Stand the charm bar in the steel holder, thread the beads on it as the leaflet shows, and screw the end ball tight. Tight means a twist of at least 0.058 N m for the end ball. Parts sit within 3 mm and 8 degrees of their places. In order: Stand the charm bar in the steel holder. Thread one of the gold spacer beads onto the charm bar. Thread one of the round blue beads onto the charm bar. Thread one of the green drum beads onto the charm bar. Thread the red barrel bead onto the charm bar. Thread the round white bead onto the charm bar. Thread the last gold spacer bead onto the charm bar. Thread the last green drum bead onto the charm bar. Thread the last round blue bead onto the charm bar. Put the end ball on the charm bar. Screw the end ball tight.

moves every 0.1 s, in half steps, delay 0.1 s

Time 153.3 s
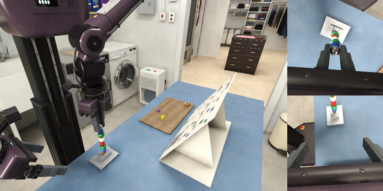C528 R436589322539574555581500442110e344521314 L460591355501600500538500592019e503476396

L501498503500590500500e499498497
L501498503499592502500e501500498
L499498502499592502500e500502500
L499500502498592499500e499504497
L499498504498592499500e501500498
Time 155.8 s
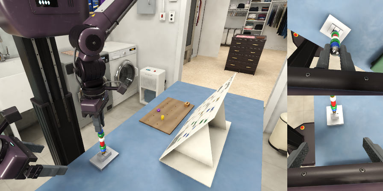C528 R436589322539574555581500442110e344521314 L461591356499600500481500402019e501472394

L499498502499544502500
L501500504499524502500
hold
hold
L499498502
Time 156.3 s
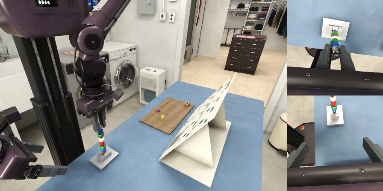C528 R436589322539574555581500442110e344521314 L460591355499600500448500414019e499468393

L499498502501500498514
L499500502501500498511
hold
hold
hold
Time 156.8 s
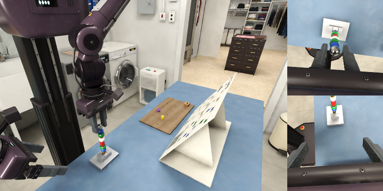C528 R436589322539574555581500442110e344521314 L460591355499600501449500414032e498468392

hold
hold
hold
L499498504498478499500
L499498504498452499500
L499498504499424502500
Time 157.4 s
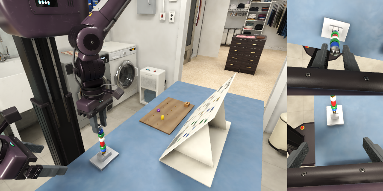C528 R436589322539574555581500442110e344521314 L460591355500600500459500409030e499469393

L501498504500404500500
L501498503500396500500
L499500502500394500500
L499500502500394500500
L499498502500396500500
